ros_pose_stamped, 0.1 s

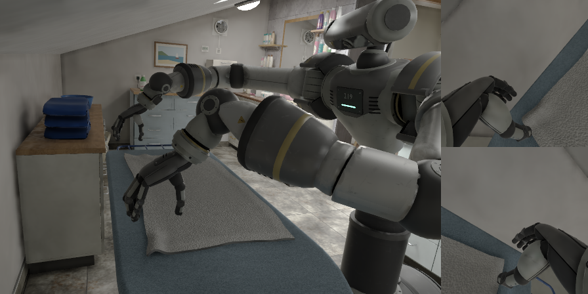R 699 -421 954, 0 3 -100, 98 -18 -1, 58, tips 12 4 104, 18 75 106, 3 74 106, -10 75 102, -24 77 91. L 699 115 954, -3 -1 -100, -98 20 3, 58, tips 13 -4 104, 18 -75 105, 3 -75 105, -11 -75 102, -23 -75 92. Camera 791 622 1206, -36 -90 -25, -93 35 7
right_pose: {position: {x: 0.6994, y: -0.4208, z: 0.9537}, orientation: {x: -0.769, y: -0.639, z: -0.008, w: 0.010}}
right_gripper: {position: 0.0578}
right_thumb: {thumb_x: 0.0124, thumb_y: 0.0041, thumb_z: 0.1043}
right_index: {index_x: 0.0177, index_y: 0.0748, index_z: 0.1056}
right_middle: {middle_x: 0.0030, middle_y: 0.0743, middle_z: 0.1057}
right_ring: {ring_x: -0.0104, ring_y: 0.0751, ring_z: 0.1024}
right_little: {little_x: -0.0237, little_y: 0.0766, little_z: 0.0912}
left_pose: {position: {x: 0.6989, y: 0.1149, z: 0.9539}, orientation: {x: 0.630, y: -0.776, z: -0.004, w: 0.016}}
left_gripper: {position: 0.0580}
left_thumb: {thumb_x: 0.0127, thumb_y: -0.0041, thumb_z: 0.1042}
left_index: {index_x: 0.0176, index_y: -0.0748, index_z: 0.1050}
left_middle: {middle_x: 0.0033, middle_y: -0.0746, middle_z: 0.1052}
left_ring: {ring_x: -0.0106, ring_y: -0.0750, ring_z: 0.1020}
left_little: {little_x: -0.0228, little_y: -0.0747, little_z: 0.0918}

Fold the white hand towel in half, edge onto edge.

right_pose: {position: {x: 0.7020, y: -0.4189, z: 0.9488}, orientation: {x: -0.720, y: -0.694, z: 0.012, w: 0.016}}
right_thumb: {thumb_x: 0.0124, thumb_y: 0.0042, thumb_z: 0.1043}
right_index: {index_x: 0.0177, index_y: 0.0750, index_z: 0.1054}
right_middle: {middle_x: 0.0030, middle_y: 0.0744, middle_z: 0.1057}
right_ring: {ring_x: -0.0103, ring_y: 0.0751, ring_z: 0.1023}
right_little: {little_x: -0.0236, little_y: 0.0768, little_z: 0.0913}
left_pose: {position: {x: 0.7024, y: 0.1132, z: 0.9489}, orientation: {x: 0.690, y: -0.724, z: -0.018, w: 0.020}}
left_gripper: {position: 0.0582}
left_thumb: {thumb_x: 0.0127, thumb_y: -0.0039, thumb_z: 0.1041}
left_index: {index_x: 0.0177, index_y: -0.0751, index_z: 0.1050}
left_middle: {middle_x: 0.0034, middle_y: -0.0752, middle_z: 0.1050}
left_ring: {ring_x: -0.0105, ring_y: -0.0751, ring_z: 0.1017}
left_little: {little_x: -0.0232, little_y: -0.0760, little_z: 0.0911}
